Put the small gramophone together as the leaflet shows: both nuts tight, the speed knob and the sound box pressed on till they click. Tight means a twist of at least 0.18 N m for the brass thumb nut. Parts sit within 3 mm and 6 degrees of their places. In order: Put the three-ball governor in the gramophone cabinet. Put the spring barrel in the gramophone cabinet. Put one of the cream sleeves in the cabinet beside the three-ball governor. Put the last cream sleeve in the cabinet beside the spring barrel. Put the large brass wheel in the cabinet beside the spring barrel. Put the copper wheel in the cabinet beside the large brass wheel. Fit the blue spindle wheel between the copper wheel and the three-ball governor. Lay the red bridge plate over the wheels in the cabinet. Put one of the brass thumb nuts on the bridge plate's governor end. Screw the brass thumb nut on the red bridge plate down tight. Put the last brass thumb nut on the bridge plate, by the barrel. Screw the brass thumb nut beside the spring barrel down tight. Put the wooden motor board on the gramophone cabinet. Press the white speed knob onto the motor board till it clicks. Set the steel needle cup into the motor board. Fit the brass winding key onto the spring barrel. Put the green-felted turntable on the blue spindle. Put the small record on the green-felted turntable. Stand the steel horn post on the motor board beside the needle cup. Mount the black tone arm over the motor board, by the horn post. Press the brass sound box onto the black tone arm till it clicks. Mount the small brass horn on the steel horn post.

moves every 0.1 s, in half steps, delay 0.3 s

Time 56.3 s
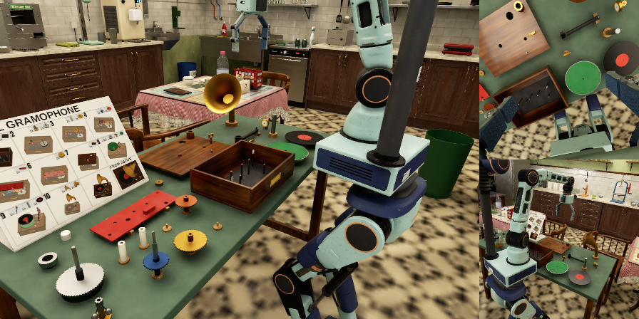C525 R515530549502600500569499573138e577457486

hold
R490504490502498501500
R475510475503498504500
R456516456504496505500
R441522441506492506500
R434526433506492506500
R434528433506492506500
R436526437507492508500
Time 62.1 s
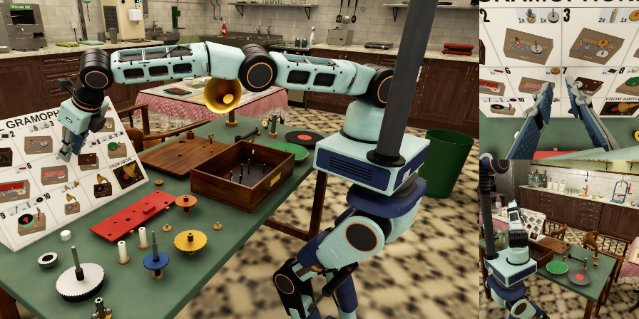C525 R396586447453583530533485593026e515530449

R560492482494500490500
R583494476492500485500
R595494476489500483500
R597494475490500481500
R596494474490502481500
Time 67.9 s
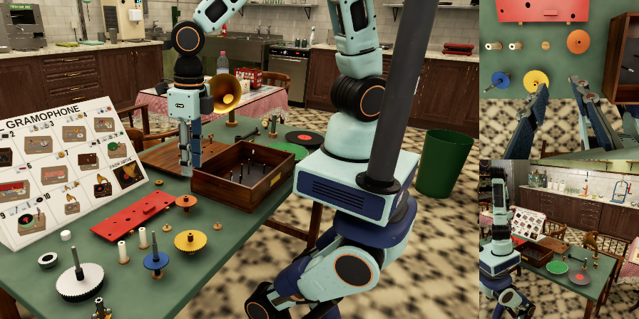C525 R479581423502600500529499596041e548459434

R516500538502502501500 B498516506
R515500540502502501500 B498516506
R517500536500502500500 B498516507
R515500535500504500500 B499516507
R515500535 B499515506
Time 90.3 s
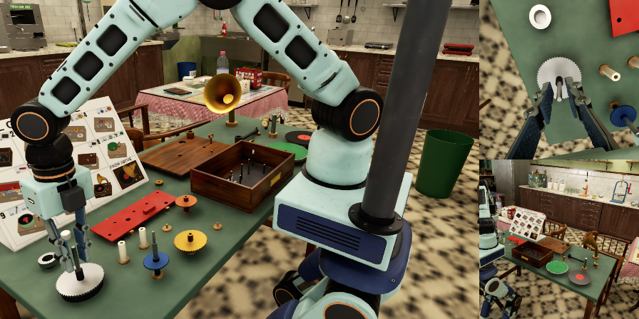C525 R427610374502600500553499585019e496486384

hold
hold
hold
hold
hold
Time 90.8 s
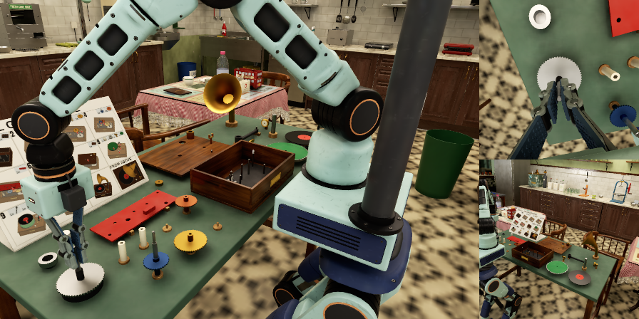C525 R427610374502600500553499585008e496486384

hold
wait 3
R503478499
R503452499
R501424498
R500408500
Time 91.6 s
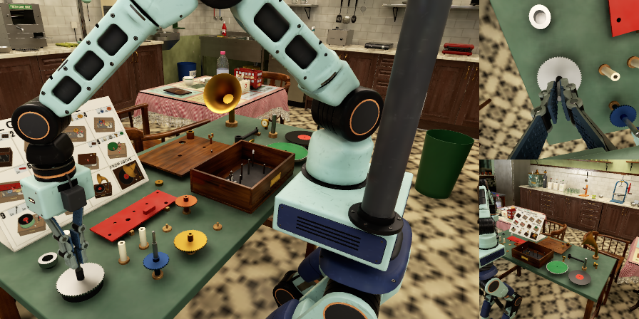C525 R427609374502600500553499585007e496486384

R502404505
R510416515
R526442532
R540466549
R550482563
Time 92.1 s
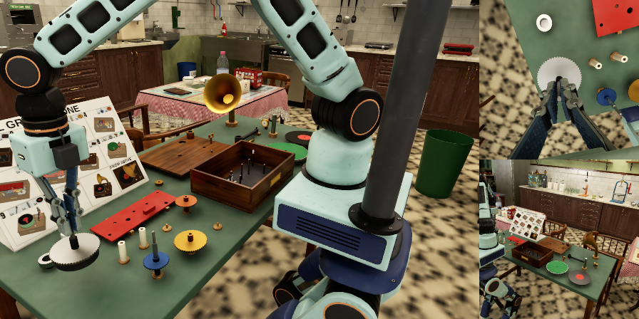C525 R428587374502600500553499585007e504477386

R557492571
R561496578
R562498579
R562496579
R561494576
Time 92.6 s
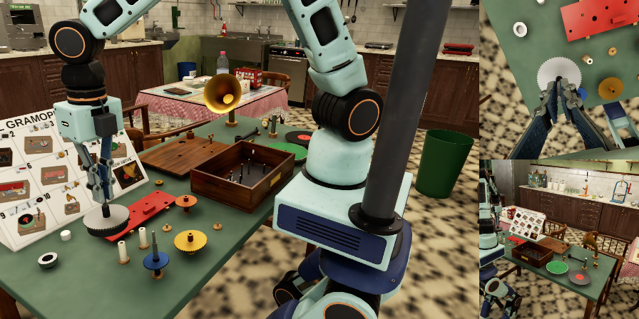C525 R441581390501600499553500585007e516467395

R562494574
R560496575
R560496575
R561498576
R565500578
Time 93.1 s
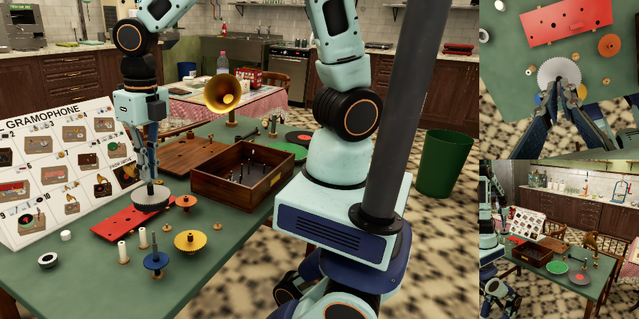C525 R458580412501600499553500585007e528460404

R565500578
R562498579
R560496575
R562498574
R562500574
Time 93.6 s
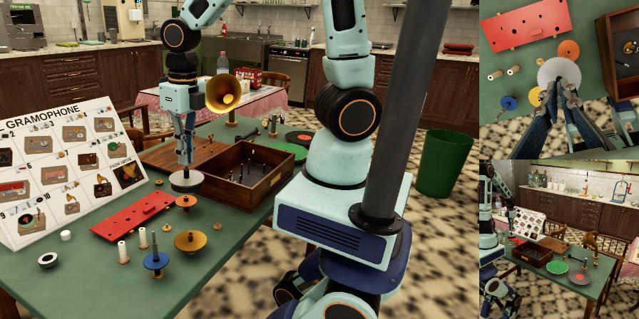C525 R476580433501600499553500585007e540456411

R561500576
R560500575
R560498575
R561496576
R562496574
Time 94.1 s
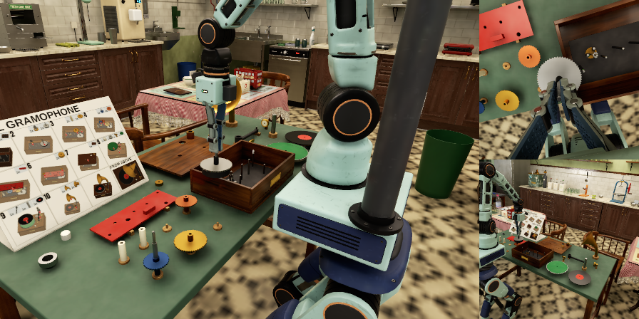C525 R493581454501600499553500585007e548454415

R561498576
R559498577
R560498579e469508520
R559500577
R555500575
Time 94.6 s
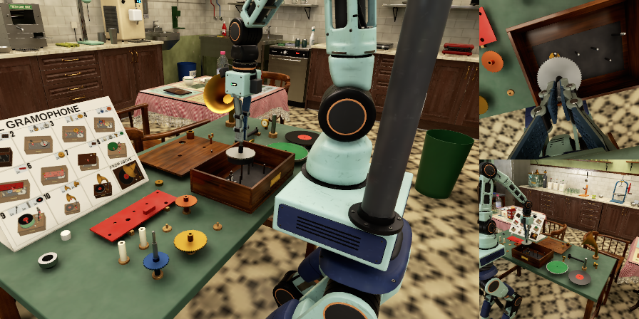C525 R510580475501600499553500585007e549455419

R556504573
R551514566
R532542542
R516566517
R504560505
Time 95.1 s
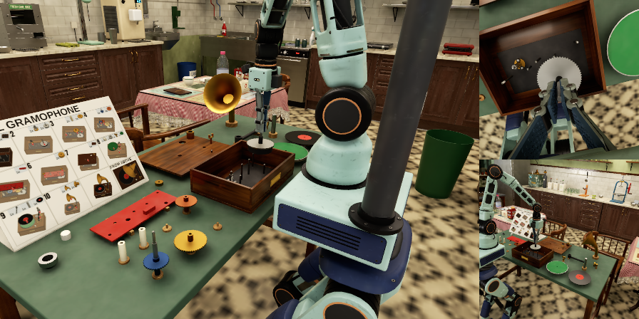C525 R526581495501600499553500585007e540457427

R500538500
R498516499
hold
hold
hold
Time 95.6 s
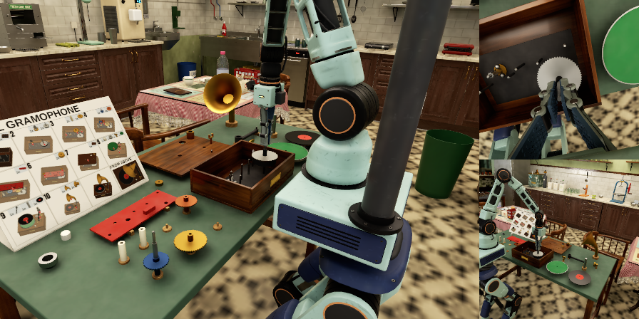C525 R529595500502600500553499585007e531463438

hold
R503500499
R503502499
R503502499
R502502501
hold
R500502500
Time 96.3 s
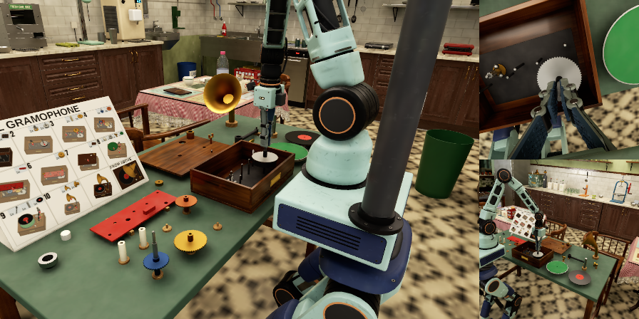C525 R529596499502600500553499585007e531463439

hold
R500502500
R500502500
hold
R501500498
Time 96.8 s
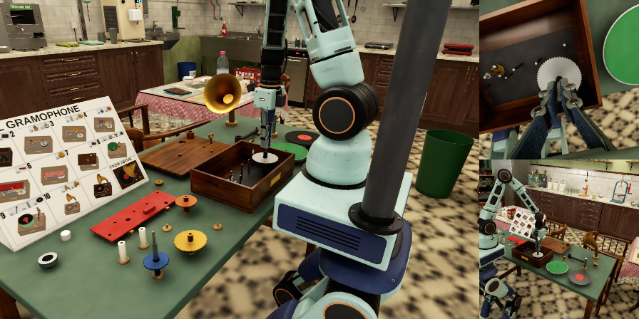C525 R530597500502600500553499585007e531464440

R500502500
R500502500
R500504500
R500506500
R500508500
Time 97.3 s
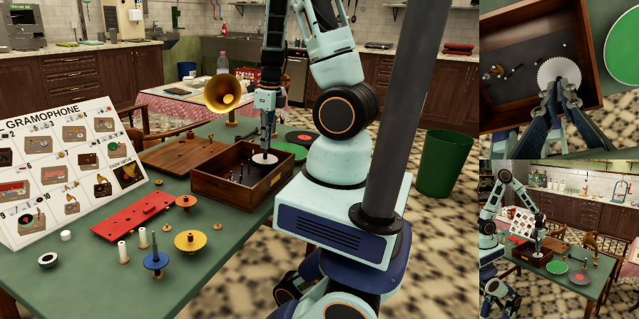C525 R530598500502600500553499585007e531464440

R500508500
R500508500
R500506500
R500506500
R500508500
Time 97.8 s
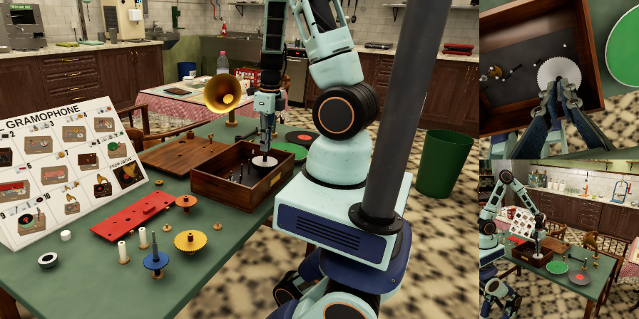C525 R530600500502600500553499585007e529465442

R500508500
R501508498
R501508498
R500508500
R499508502
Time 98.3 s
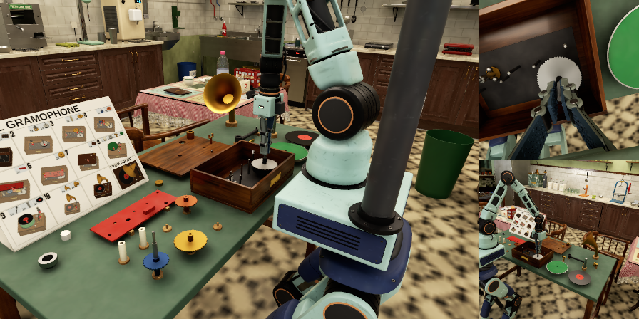C525 R529603500502600500553499585007e529466444

hold
R500502500
R500502500
R500502500
R501500498
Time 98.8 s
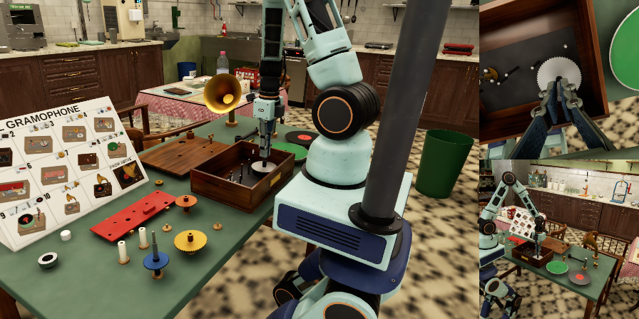C525 R529605500502600500553499585007e528467445

R501500498
R500500500
R500502500
hold
R500502500
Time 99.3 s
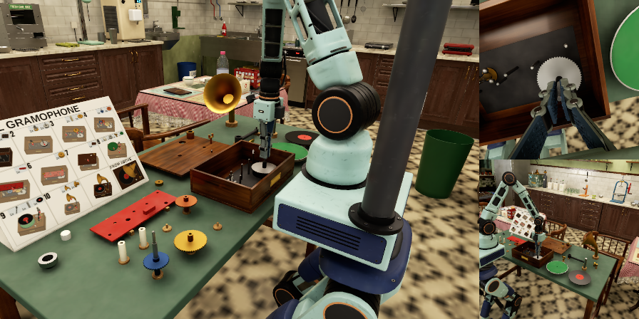C525 R530606499502600500553499585007e528467446

hold
R500498500
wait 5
R500500500500500500519
hold
hold
hold
hold
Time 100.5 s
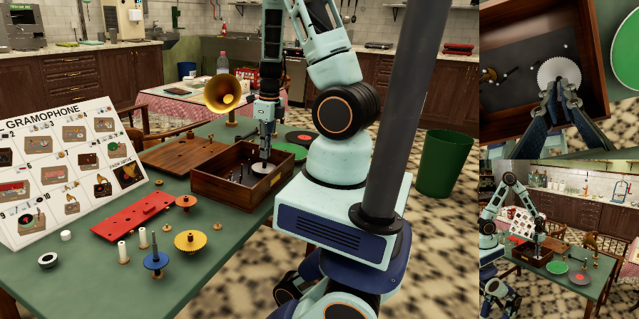C525 R530606500502600500553499585009e528468446

hold
R500476500500498500506
R500450500
R498426499
R492416494499502497500
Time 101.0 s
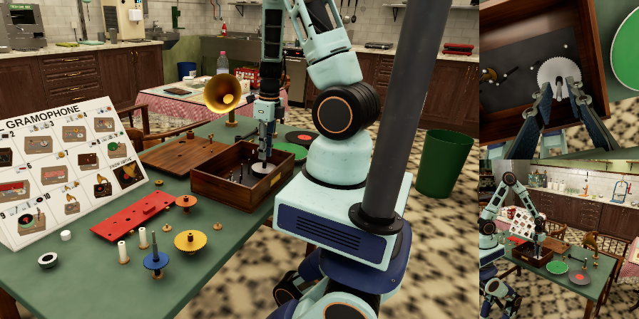C525 R530606499502600500553499585026e528468446

R478432477499510497500
R465460459500520500500
R453488443500528500500
R445502434498534499500
R440508434498534499500
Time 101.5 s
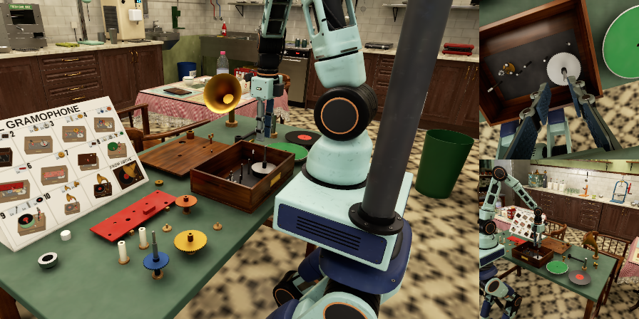C525 R526587496502600500557499582032e535460433

R439506436499534502500
R443506433499534502500
R442504430500534500500
R443502429500534500500e496498469
R443502429499534502500
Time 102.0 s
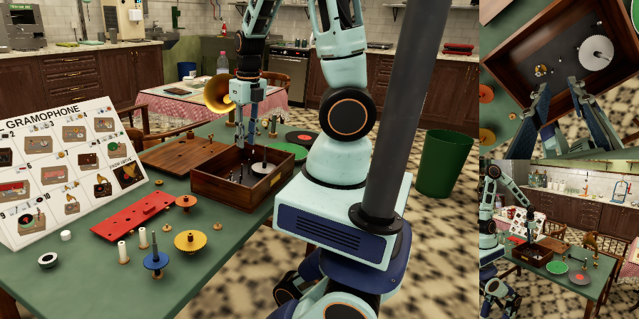C525 R511588479502600500579498561032e537457423

R445504430497534501500
R445506430497534501500
R443504429499534502500
R445504430499534502500
R446502431499534502500
